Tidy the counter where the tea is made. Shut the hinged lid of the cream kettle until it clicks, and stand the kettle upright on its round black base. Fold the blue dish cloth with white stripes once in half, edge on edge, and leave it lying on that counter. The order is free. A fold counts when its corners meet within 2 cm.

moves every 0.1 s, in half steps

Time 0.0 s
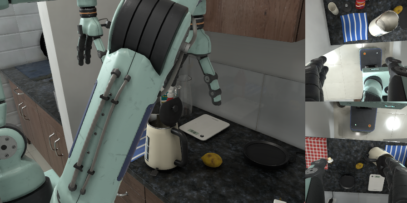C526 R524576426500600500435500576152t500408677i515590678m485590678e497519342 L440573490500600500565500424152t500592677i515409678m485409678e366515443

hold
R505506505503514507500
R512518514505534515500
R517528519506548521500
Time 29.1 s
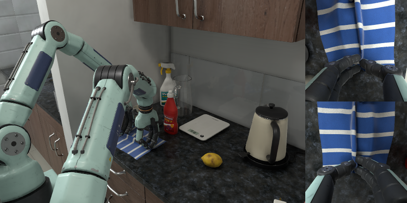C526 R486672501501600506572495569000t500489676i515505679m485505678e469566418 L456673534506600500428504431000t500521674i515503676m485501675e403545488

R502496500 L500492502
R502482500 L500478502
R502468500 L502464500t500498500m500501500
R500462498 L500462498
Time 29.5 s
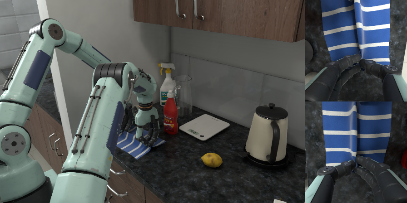C526 R486668501501600506572495569000t500489676i515505679m485505678e469565417 L456668534506600500428505431000t500520674i515503676m485502675e402543486

R500474500 L500476500m500501500
L500492500m500502500
hold
Lt500498500
hold
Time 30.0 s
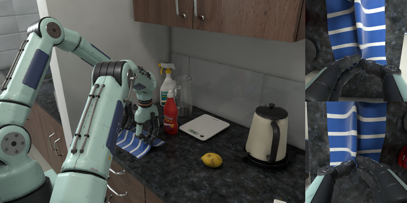C526 R486666501501600505572495569000t500489676i515505679m485505678e469563417 L456666534506600500428505431000t500519674i515503676m485503675e401542485

hold
hold
Lt500498499
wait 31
R510472510510500492500e481478491 L510472510510500492500
R521446520517500485500 L521446520517500483500
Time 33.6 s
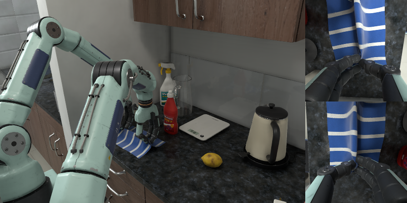C526 R487664502503600508572492569000t500489676i515505679m485505678e468562416 L457664535508600503428508431000t500518674i515503676m485503675e400541484

R522432524517500483500 L524432523518500481500
R528438525515500482500 L528438525515500484500
R535444533515500484500 L533446532513500486500
R535446535513500486500 L537448533513500486500
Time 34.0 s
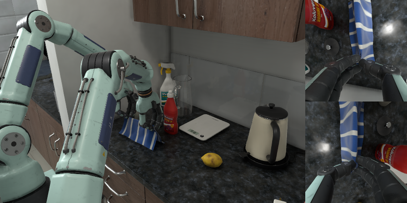C526 R493651508515597519570476567000t500489676i515505679m485505678e464555412 L464651541520597514430524433000t500518674i515503676m485503675e396535479

R538450537513500486500 L538450535513500486500
R538458537510500488500 L538458535512500488500
R524476523507500493500 L524474525
R511492508
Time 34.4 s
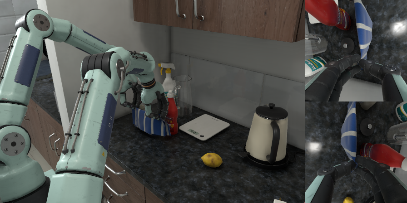C526 R501642515522594526568466565000t500489676i515505679m485505678e464556413 L471642548527594521432534435000t500518674i515503676m485503675e396535479

hold
L500500500
hold
hold
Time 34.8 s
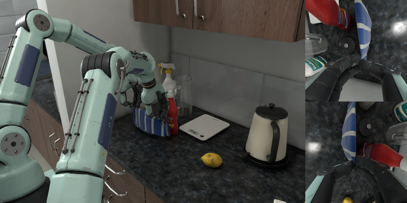C526 R501642515523594527568465565000t500489676i515505679m485505678e464556413 L471642548527594521432534435000t500518674i515503676m485503675e396535479

hold
hold
hold
hold
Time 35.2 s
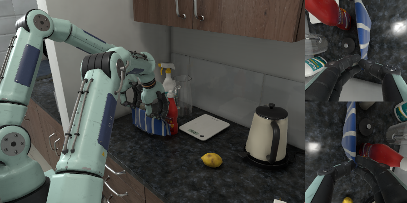C526 R501642515523594527568465565000t500489676i515505679m485505678e464556413 L471642548527594521432534435000t500518674i515503676m485503675e396535479

hold
hold
hold
hold
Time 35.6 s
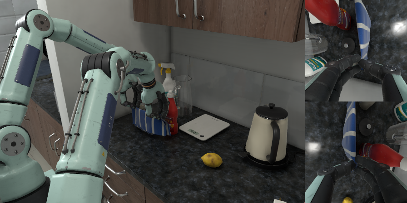C526 R501642515523594527568465565000t500489676i515505679m485505678e464556413 L471642548527594521432534435000t500518674i515503676m485503675e396535479

R483516483503500496500 L483516483505500495500
R465532465507500493500 L465532467508500491500
R455540457510500492500 L455540457508500491500
R456542460508500491500 L456542460507500493500
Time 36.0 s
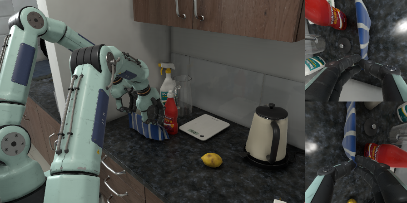C526 R495648510526592531566460563000t500489676i515505679m485505678e457550409 L465647542532591525434540437000t500518674i515503676m485503675e391532476

R462546463505500493500 L462548461505500493500
R462546463505500495500 L464548463505500495500
R460546462505500495500 L462546463505500495500
R462546461505500495500 L462544461505500495500
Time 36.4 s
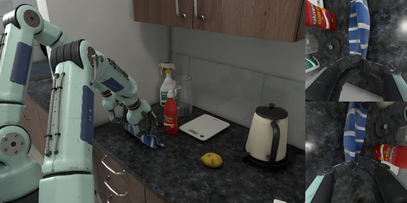C526 R487657502530589534564454561000t500489676i515505679m485505678e447547406 L457658535535589529436546439000t500518674i515503676m485503675e389530474

R460542460503500494500 L460542460505500495500
R458538460503500494500 L458538460505500495500
R456534460505500495500 L456534460505500495500
R459528458505500495500 L456530460505500497500
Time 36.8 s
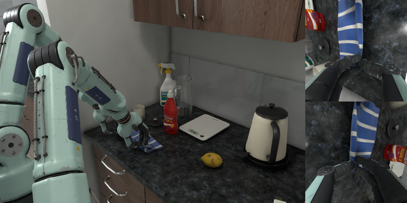C526 R479666494534586537562450560000t500489676i515505679m485505678e434547404 L449666526539586532438551440000t500518674i515504676m485503675e391529472

R460522460503500494500 L460522460503500496500t500499500m500501500
R464516463 L464514463502500498500e503494492
R508494510500500502500 L508496510500500502500t500503503i500494503m500494503e502500500
Lt500500502i500490502m500490502e501504504
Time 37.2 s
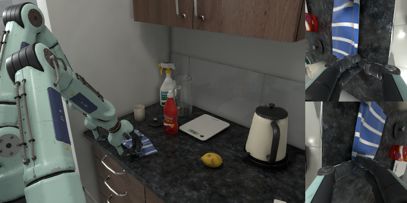C526 R473668489535585539561447559000t500489676i515505679m485505678e426548402 L443668521541585534438553441000t500518675i515503676m485502676e392528471

R522496516498500502500 Lt500499502i500491502m500491502
Lt500496501
Lt500496500i500501500m500501500
L502500500t500495500i500503500m500503500
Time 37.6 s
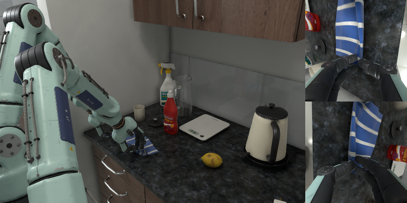C526 R475667491535586538561448560000t500489676i515505679m485505678e429548403 L445668523540585533438552441000t500516677i515495678m485494678e392528471

Lt500495500
L500498500t500495500
Lt500495500m500501500
Lt500494500
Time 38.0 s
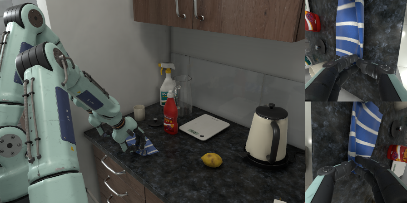C526 R475668491535586538562449560000t500489676i515505679m485505678e429548403 L446668523540586533438552441000t500511677i515497678m485496678e392528471

Lt500494500
L500500500t500497498i500502499m500502499
Lt500499499i500498500m500498500
hold
hold
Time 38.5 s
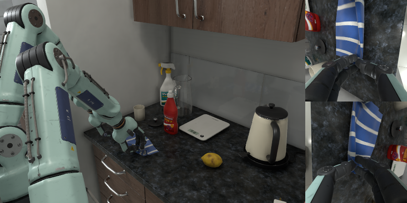C526 R476668491535586538562449560000t500489676i515505679m485505678e429548403 L446668524540586533438552441000t500509677i515494679m485494679e392528471

Li500499499
Lm500500499
Lt500499499i500500499
Lt500497498i500502499m500502498
Lt500495498i500504499m500504499
Lt500493497i500505498m500505498
hold
Lt500496499i500502499m500502499
Li500503499m500502499
Li500502499
Lt500498499i500501500m500501500
Lt500499499
hold
hold
Lt500497499i500502499m500502499
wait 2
L500498500
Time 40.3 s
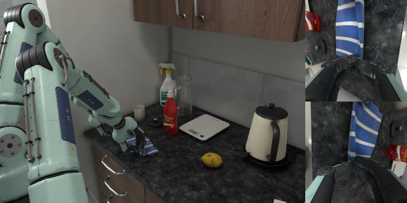C526 R476668491535586538562449560000t500489676i515505679m485505678e429548403 L446668524540586533438552441000t500507676i515494678m485494678e392528471

R497500495 L505484505t500499499i500501499m500501499
R493502493 L513470508t500500499i500500499m500500499
R492500490 L520470512495502505500t500505500i500495500m500495500
R492502490 L526482515489504514500t500508501i500492501m500491501
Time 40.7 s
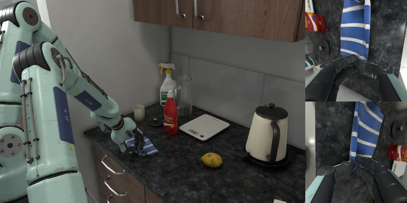C526 R474668489535586538562448560000t500489676i515505679m485505678e428548402 L449663525538587531436549440000t500510676i515492677m485492677e389527470

R491502492 L529492521486506522500t500508501m500492501
R491502494 L533498520483508525500
R491500492 L535502518481510527500i500498500
R493502493 L537504519479510527500
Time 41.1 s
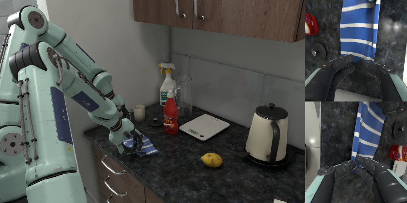C526 R472668488535586538562448560000t500489676i515505679m485505678e426547401 L455663529522596518425528440008t500516677i515486678m485485678e392531475

R493502493 L539506519479508527500
R492502490 L539506519481508529500
R492502490 L537506519481510529500
R492502490 L537506519481510529500
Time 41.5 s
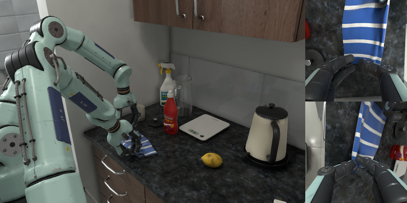C526 R471668486535586538562448560000t500489676i515505679m485505678e425547400 L463664533503600502418503443008t500516677i515486678m485485678e405541483

R491502492 L537508519481508527500
R491502492 L535508518481508527500
L524504512489506518500
hold
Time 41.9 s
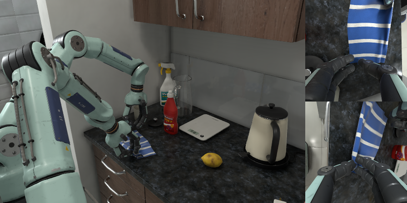C526 R470669485535586538562449560000t500489676i515505679m485505678e423547399 L469665536487599492416485448008t500516677i515486678m485485678e420554488

L500498500500500502500
hold
hold
hold
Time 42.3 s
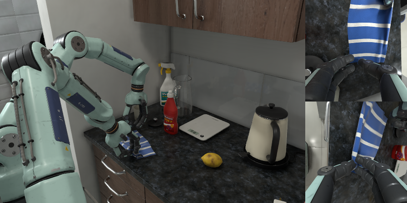C526 R469669485535586538562449560000t500489676i515505679m485505678e423547399 L468665536487599491416484448008t500516677i515486678m485485678e420555488

L498500498
hold
hold
hold
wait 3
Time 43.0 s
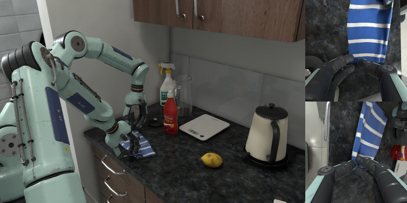C526 R469669485535586538562449560000t500489676i515505679m485505678e423547399 L468665536487599492416484448008t500516677i515486678m485485678e420554488

L498514489503504496500
L495528481503506494500
L493528484505504493500
L495522495505502493500
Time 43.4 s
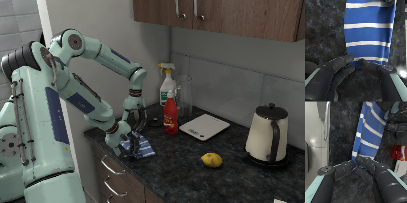C526 R469669485535586538562449560000t500489676i515505679m485505678e423547399 L467670533490599495414489450008t500516677i515486678m485485678e418553488

L498516500
L498512500500500498500
R498500498 L496506497
R494500497 L492502497
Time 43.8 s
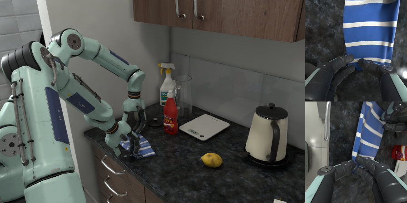C526 R469669485535586538562449560000t500489676i515505679m485505678e423547399 L467672533492600496414491450008t500516677i515486678m485486678e417553488

R492500497 L487502496
R494502497 L485502495
R494502497 L485500493
R492500497 L485500493
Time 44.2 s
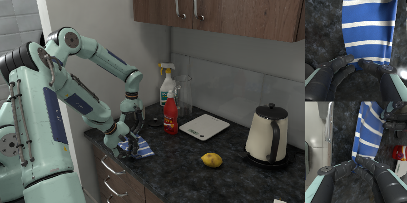C526 R468669484535586538562449560000t500489676i515505679m485505678e422547399 L464672532492600496414491450008t500516677i515486678m485486678e415551488

R493500495 L485500495i500499500
R495500495 L487500496t500501500i500498500m500498500
L489500496501500496500t500504500i500494500m500494500
L489500494503500494500t500501500i500498500m500497500
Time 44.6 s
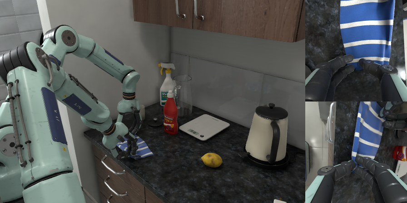C526 R467669483535586538562448560000t500489676i515505679m485505678e421547398 L461672531494600496414493450013t500518677i515483678m485483678e413549488

L487500494503500494500t500503499i500496500m500494500
L489500492503500496500i500499500m500497500
R500500500 L489500494t500505500i500495500m500494500
L491500494500500498500t500502500i500498500m500498500
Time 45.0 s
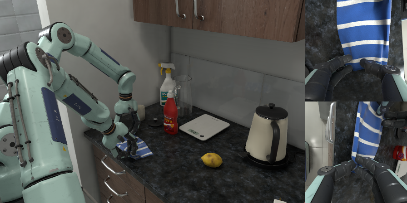C526 R467669483535586538562449560000t500489676i515505679m485505678e421547398 L459672530496600498414495450021t500522676i515479678m485478678e410547487

L491500494500500498500t500505500i500495500m500496500
L491500494t500503500i500498500m500498500
L491500494502500498500t500505500i500495500m500495500
L489500492t500502500i500498500m500498500
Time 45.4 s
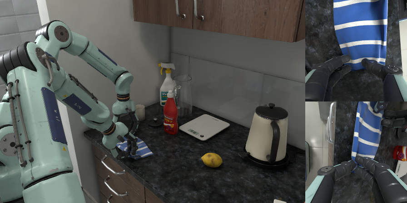C526 R467669483535586538562449560000t500489676i515505679m485505678e421547398 L457672529497600499413497450029t500526676i515475678m485474678e408545486

L489500494t500505500i500494500m500495500
L491500494t500502500i500497500m500498500
R500500500 L491500494t500505500i500494500m500496500
L491500494500500498500t500502500i500497500
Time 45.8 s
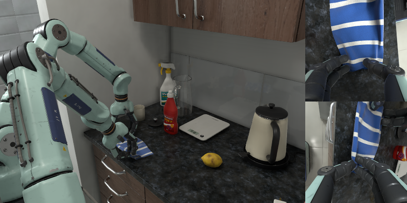C526 R467669483535586538562449560000t500489676i515505679m485505678e421547398 L455672528498600499413498450038t500530676i515470678m485470678e406544485

L489500494t500505500i500494500m500495500
L491500494t500502500i500497500m500498500
L491500494t500505500i500496500m500496500
L491500494t500507500i500495500m500494500
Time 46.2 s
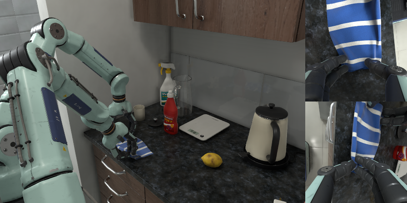C526 R467669483535586538562449560000t500489676i515505679m485505678e421547398 L453672526499600499413498450047t500535676i515465678m485466678e404542485

Lt500510500i500491500m500490500
Lt500511500i500487500m500487500
L500500500t500511500i500487500m500484500
Lt500512500i500486500m500482499
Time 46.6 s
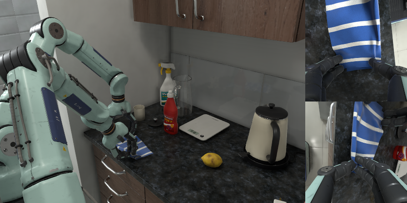C526 R467669483535586538562449560000t500489676i515505679m485505678e421547398 L452672526499600499413498450073t500547676i515453678m485451678e404542484

Lt500515500i500484500m500481499
Li500486499m500492500
Lt500506500i500489499m500500501
Lt500501500m500504501
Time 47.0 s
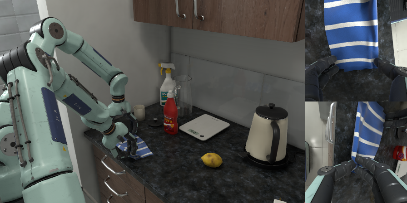C526 R467669483535586538562449560000t500489676i515505679m485505678e421547398 L452672526499600499413498450098t500560677i515437677m485440678e404542484

Lt500496500i500502500m500502500
Lt500493500i500508501m500504500
Lt500490500i500511501m500506500
Rm500492497 Lt500492500i500509501
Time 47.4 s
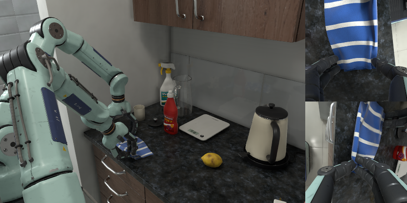C526 R467669483535586538562449560000t500489676i515505679m485505678e421547398 L452672526499600499413498450084t500551677i515444678m485445678e404542484

Rt500506497i500495497m500496497 L500494500t500492500i500508500m500507500
Rt500498499i500506499m500506499 L500488500i500506500
Rt500490500i500515499m500514500 L500482500t500504500i500502500m500502500
Rt500488501i500516500m500516501 L500480498t500504500i500502500m500502500
